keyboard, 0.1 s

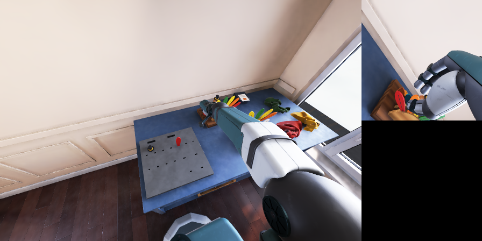R 149 517 491, 24 93 29, -36 -19 91, 22, tips 15 28 124, 21 66 125, 4 65 126. Base. Head 70 50. Camera 855, 0 77 64, 100 0 0

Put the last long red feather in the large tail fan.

B -28 0 0.1
